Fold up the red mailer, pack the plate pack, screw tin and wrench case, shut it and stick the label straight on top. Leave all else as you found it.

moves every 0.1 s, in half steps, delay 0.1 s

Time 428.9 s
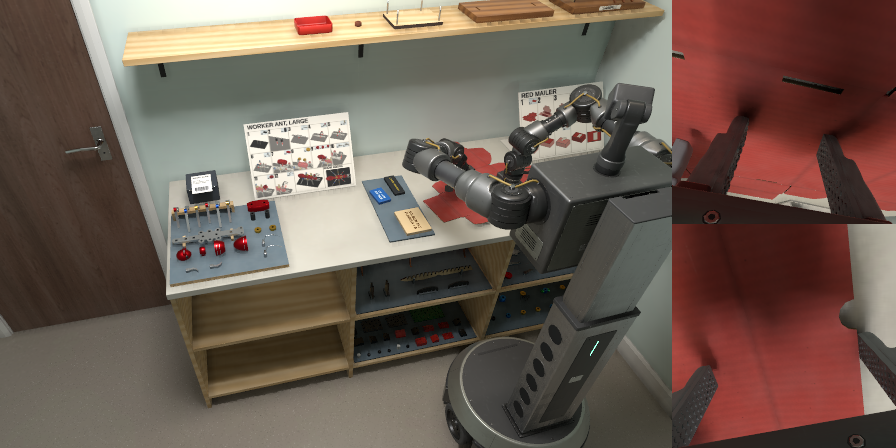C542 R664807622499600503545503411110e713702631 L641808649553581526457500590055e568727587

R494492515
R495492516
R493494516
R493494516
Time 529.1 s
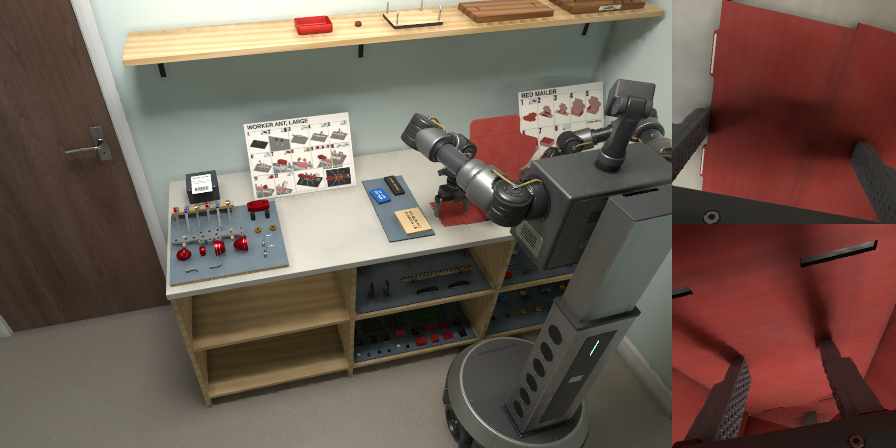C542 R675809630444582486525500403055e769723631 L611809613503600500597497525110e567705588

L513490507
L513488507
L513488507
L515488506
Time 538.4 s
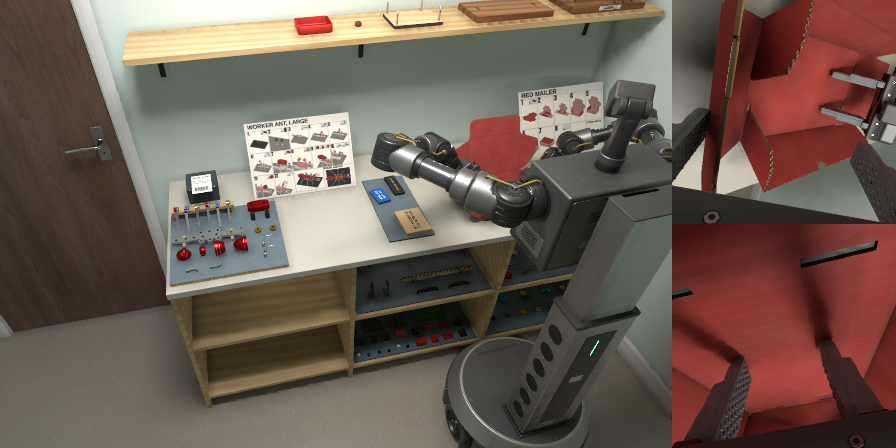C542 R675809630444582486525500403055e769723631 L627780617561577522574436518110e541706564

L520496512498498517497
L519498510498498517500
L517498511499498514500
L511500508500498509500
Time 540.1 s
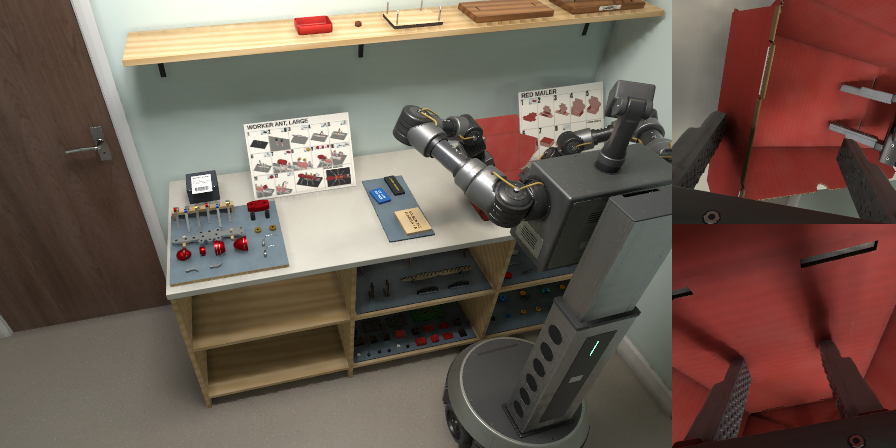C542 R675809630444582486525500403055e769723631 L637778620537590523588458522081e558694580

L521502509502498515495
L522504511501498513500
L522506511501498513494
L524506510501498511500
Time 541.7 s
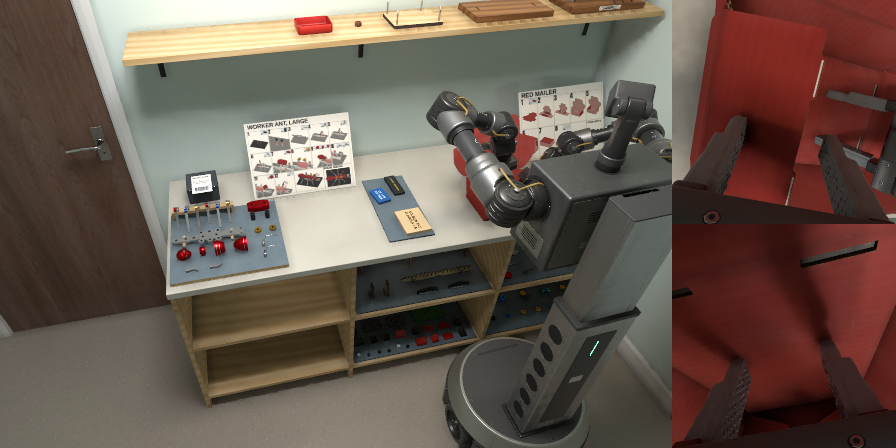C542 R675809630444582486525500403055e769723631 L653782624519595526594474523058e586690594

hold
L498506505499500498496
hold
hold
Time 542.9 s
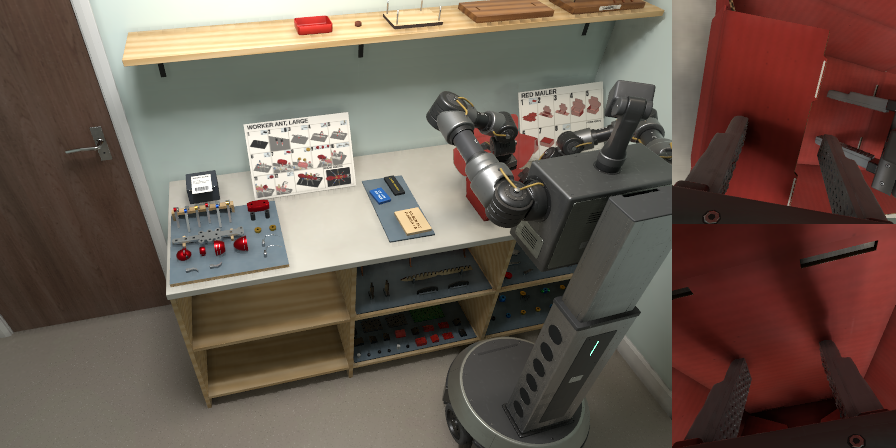C542 R675809630444582486525500403055e769723631 L653782624519595526594474523056e586690594

hold
L500508504
L503510505
L503510505499500498500e504500503
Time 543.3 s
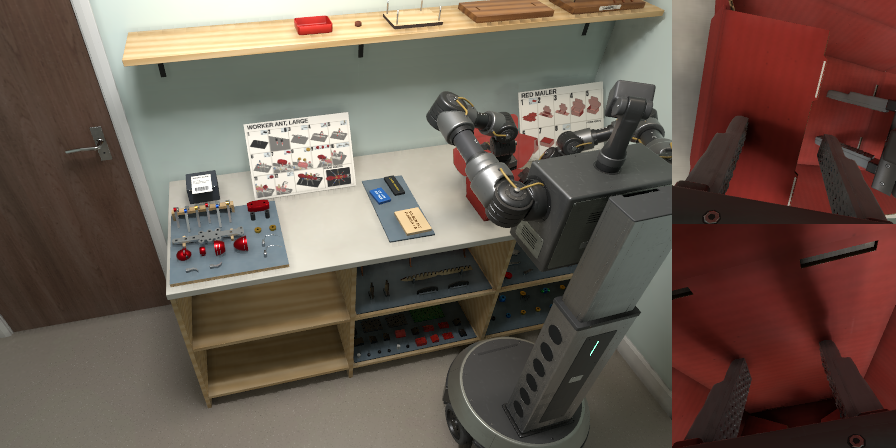C542 R675809630444582486525500403055e769723631 L654782624519594526594474523056e586690594

L502510504
L499510503
L501512502
L499512503
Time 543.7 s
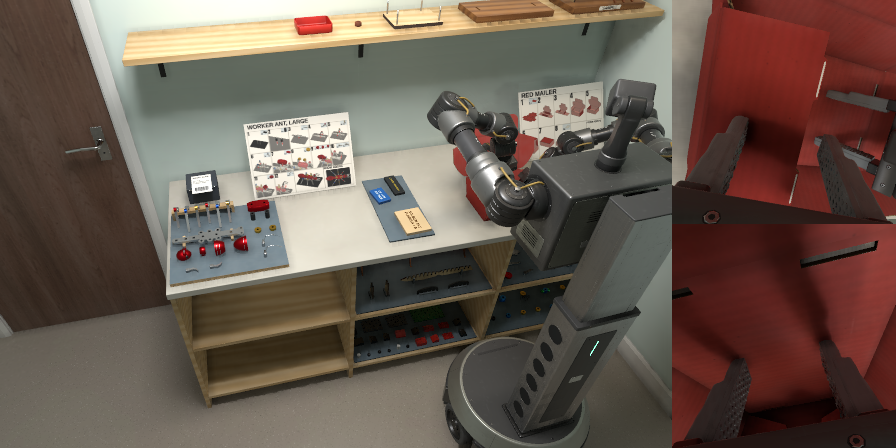C542 R675809630444582486525500403055e769723631 L654783624520594527594474523056e586690595

L500512504
L500512504
L500512504
L498504505
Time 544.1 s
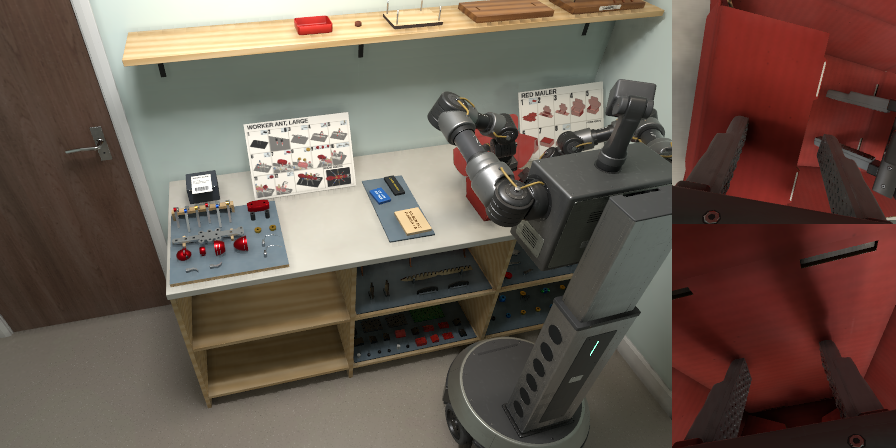C542 R675809630444582486525500403055e769723631 L654784624520594527594474523055e587691595

L497502504
hold
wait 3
L497504504
L492500502
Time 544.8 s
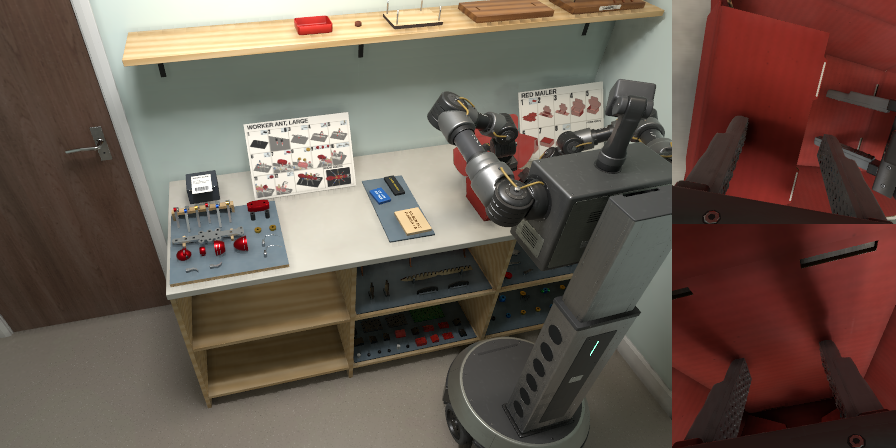C542 R675809630444582486525500403055e769723631 L654783624520594526594474523056e587691595

L487496501
L478490498
L470488496
L459486493497500499500
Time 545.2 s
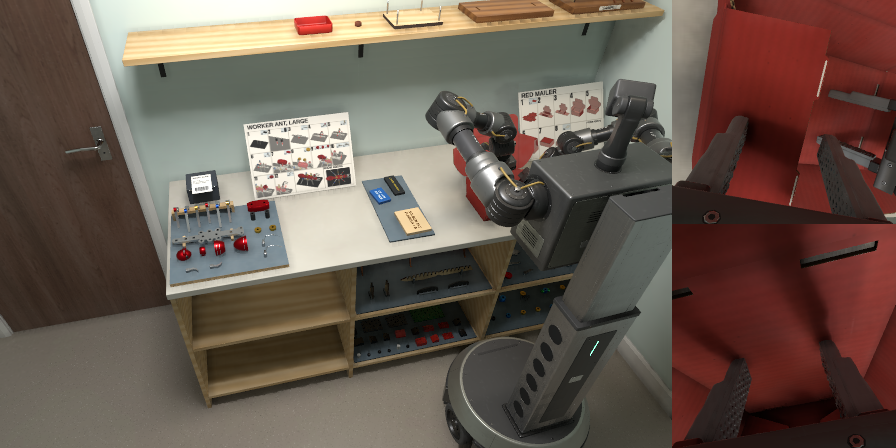C542 R675809630444582486525500403055e769723631 L652782623520594526594474523056e584689594

L454486491496500497500
L450490491495500498500
L449494494494502501500
L448500492494502501500
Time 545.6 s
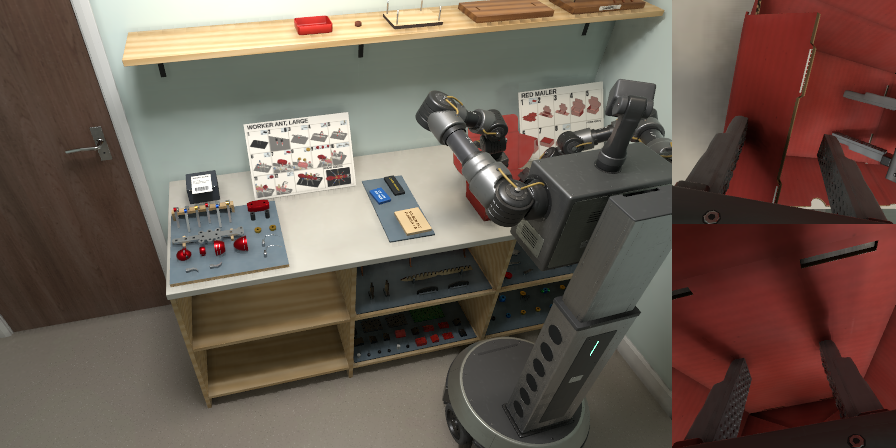C542 R675809630444582486525500403055e769723631 L642778620521595524594474524056e573687588

L449504490492502502500
L446510489490502503500e468496479
L446514489490502503500
L447518491489502506500
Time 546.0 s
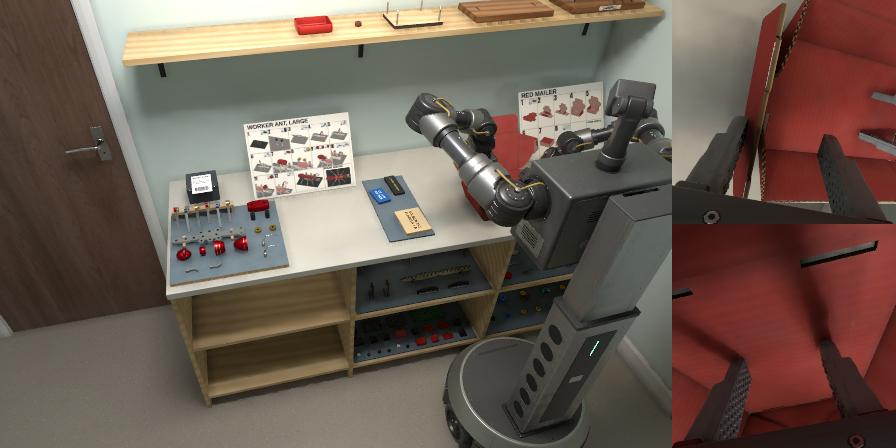C542 R675809630444582486525500403055e769723631 L633778618519596519594476523056e567686584

L447520491489500506500
L452518492489500506500
L459516493491502505500
L468516495492502507500
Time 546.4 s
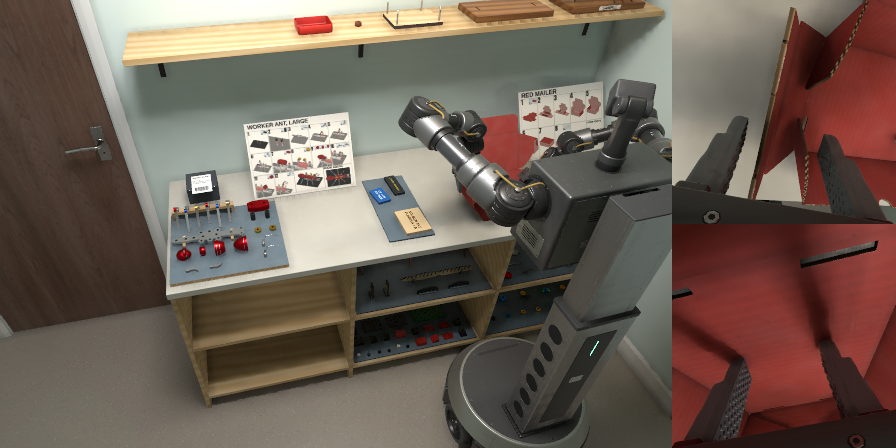C542 R675809630444582486525500403055e769723631 L622781615516598513595481524056e562687581

L477512499
L488508502496500502500
hold
hold
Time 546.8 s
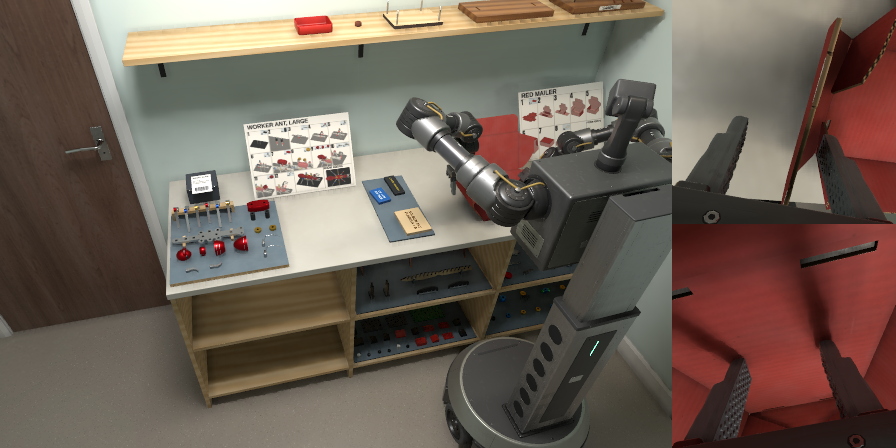C542 R675809630444582486525500403055e769723631 L617783614513599509596485524056e560688580

hold
hold
R504520498501500497497 L499492503501500502500
R509506500501500497489 L501480502
R520492503 L504464503500500504500
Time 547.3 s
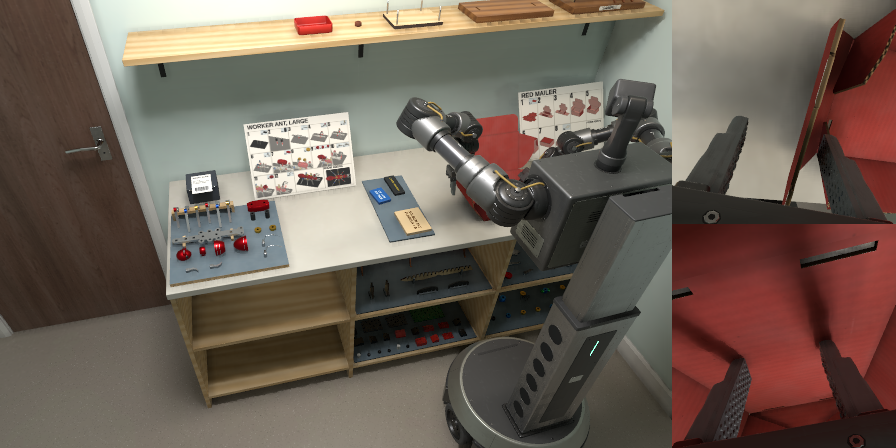C542 R675809630444582486525500403055e769723631 L617783614513599509596486524056e561688580

R533476509499498498484 L510454501501500506500e522456499
R543464515499498503500 L524456503502500508500
R553468521499500503491 L536464503500500509504
R564478524500500504500 L548472508499500507500
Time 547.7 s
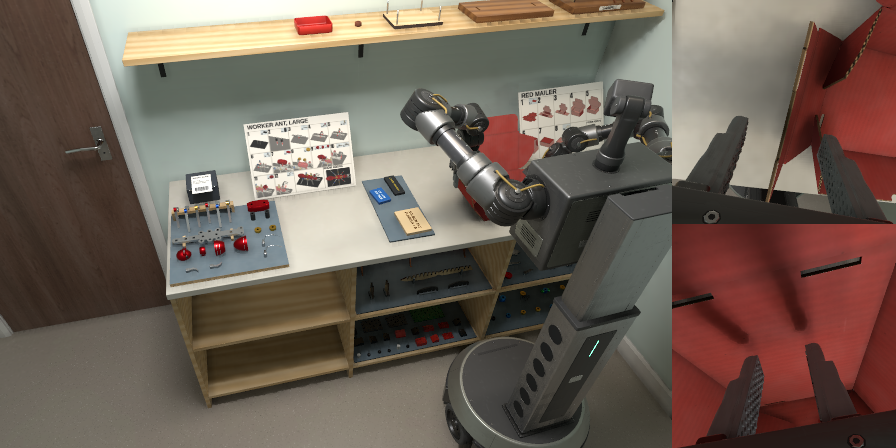C542 R681804631444582485525500403034e775720630 L619775614509599510597489524056e565680580

R570484528498500505492e561482473 L557482512498500505500
R574490523497500506500 L569494512497500506500
R576492522497500506493 L578504514497500506500
R575496525498500505500 L574514514498500505500
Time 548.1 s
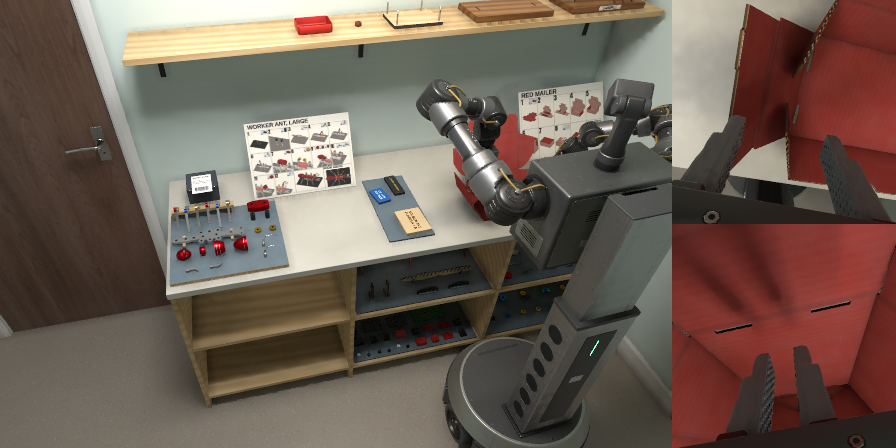C542 R697800637441579484525500403011e791716622 L633770617503600509597495524060e583676589

R570496528499498507497 L564520513497500504500
R560498533498494508500 L554528511496500502500
R548500537497490506495 L547536511496500502500
R536502544497486506500e483492511 L536546512496500500500e548530521
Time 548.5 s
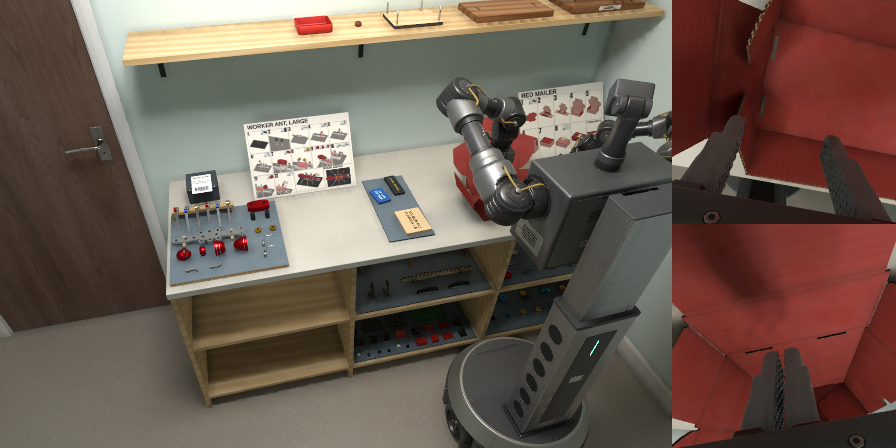C542 R710799642437576483527500404004e797716618 L645774619500600507597498524060e593679593

R525502550497484506500 L527556512496500500500
R513504557498482505500 L521566509496500500500
R500508562498482505500 L516574505496500497500
R488512561497484504500 L511580503496500497500
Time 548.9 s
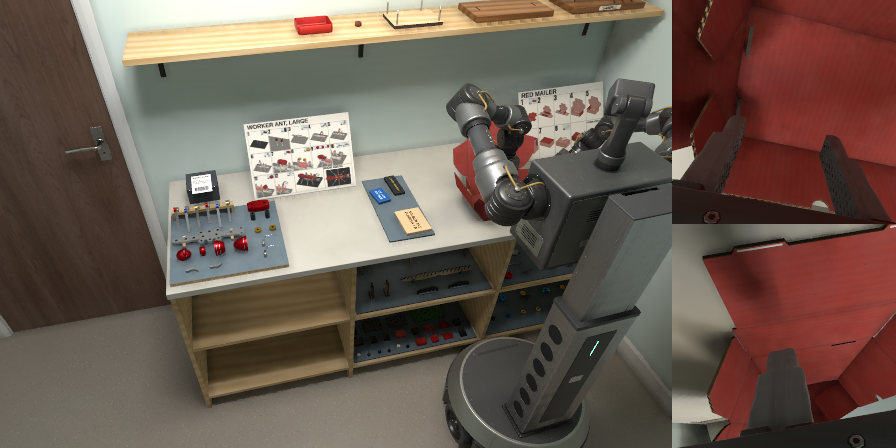C542 R716800652436573474538500407000e791715622 L652785621500600503597500524060e603687598

R475516557499486503500 L507584501497500499500
R463518545499490503500 L505572502497500499500
R457520533 L504560500
R456520520 L504544498
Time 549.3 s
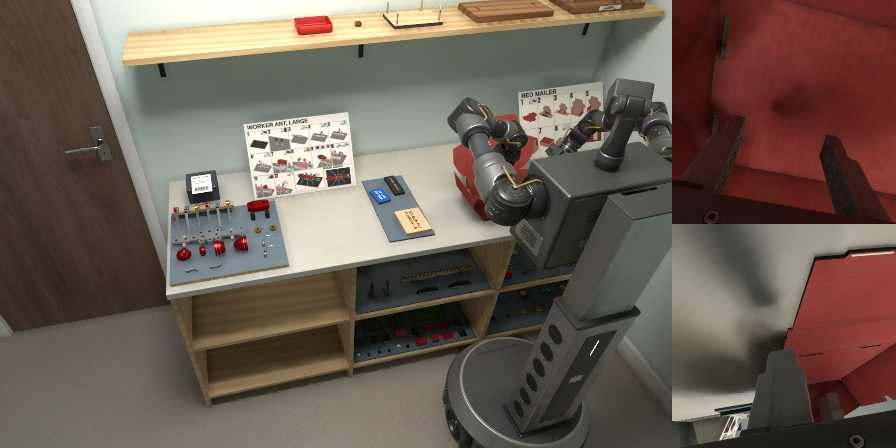C542 R711803665437570466547499412000e770719631 L654803622501600500597499524060e606702601

R459520509502500499500 L503532496
R467516498 L502516499
R477512492 L500506500
R489508492
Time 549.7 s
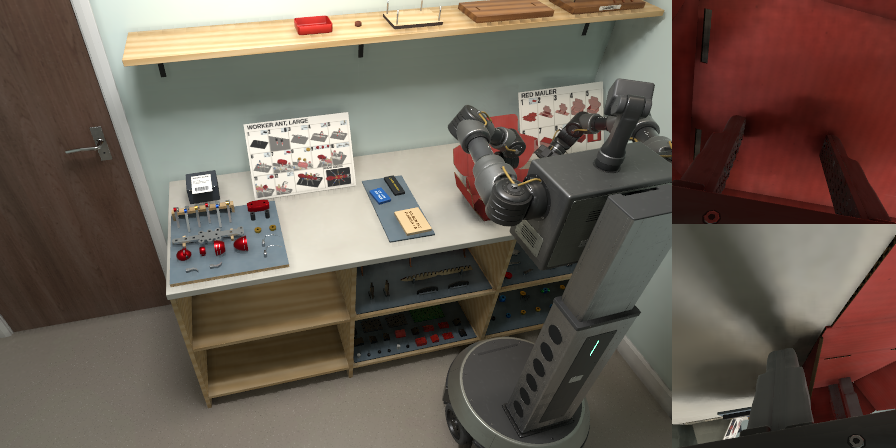C542 R704806667438570466548500412000e765722633 L655809621501600500597499524060e607706601

hold
R500500500
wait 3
L501498497
L503496496
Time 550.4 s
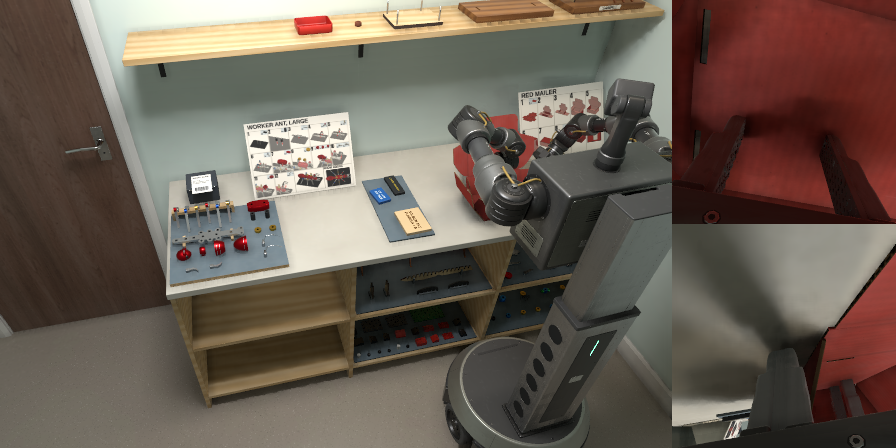C542 R702808666438570466547500412000e765723633 L655809622501600500597499524060e607706601

L503498496
hold
hold
hold
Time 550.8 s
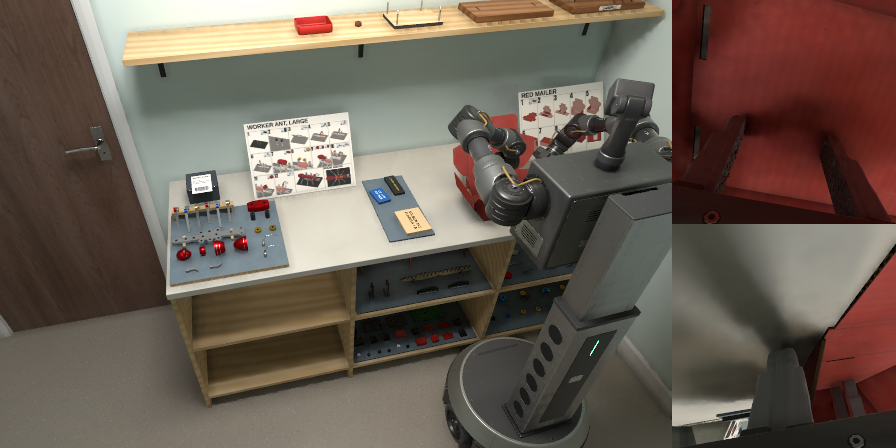C542 R702808666438570466547500412000e765723633 L655809621501600500597499524060e607706601

L500502500
L500508500
L499512498
L499514498
L500518500
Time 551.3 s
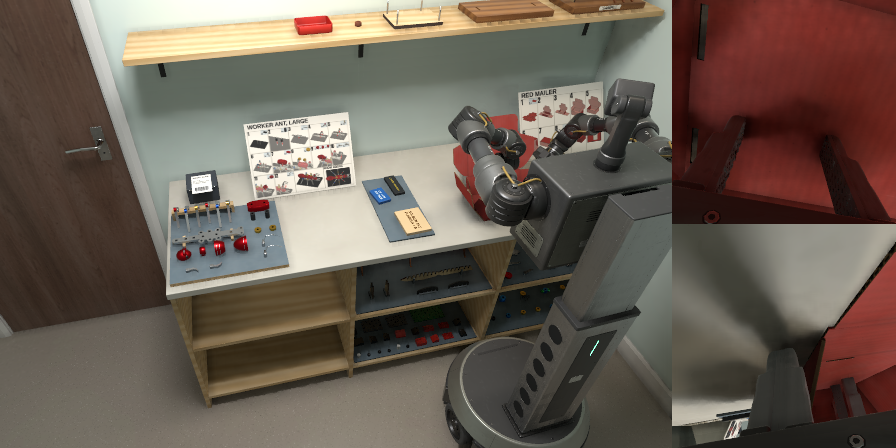C542 R702807666438570466547500412000e765723633 L655810621501600500597499524060e607706601

hold
hold
hold
hold
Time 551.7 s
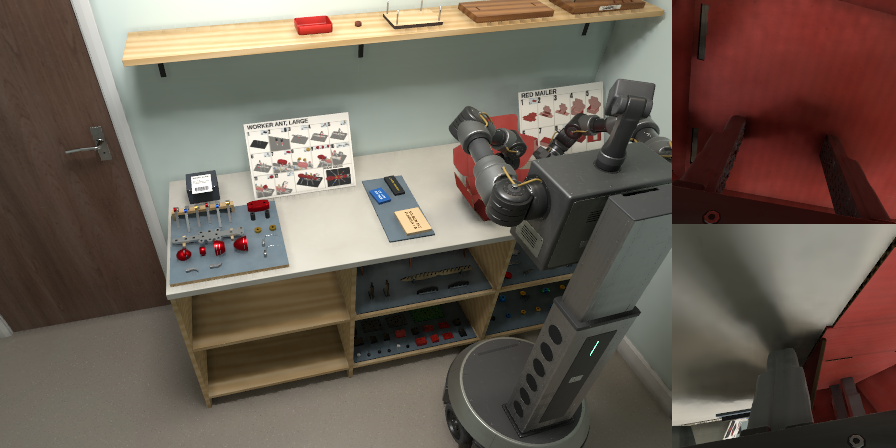C542 R702807666438571466547500412000e765723633 L655810621500600500597500524060e608707601

hold
R497498499
R495496496
R494494489
R495492482500502500500
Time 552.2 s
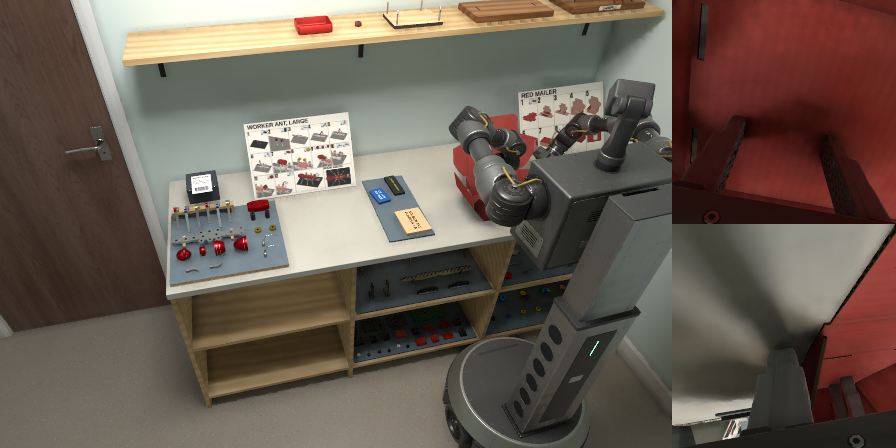C542 R702807665438571466547500412000e765722632 L655810621500600500597500524060e608707601

R497490479
R501490477499504498500
R503490476499506498500
R503492476500506500500
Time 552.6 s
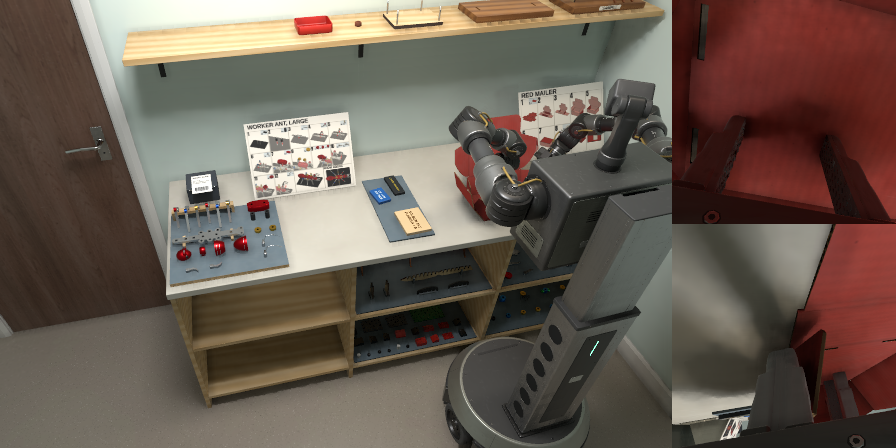C542 R701805660437571468545500411000e771721631 L655810621500600500597500524060e608707601

R502492474500506500500
R499492473499508498500
R495492475499510498500
R493494474500512500500e533496486
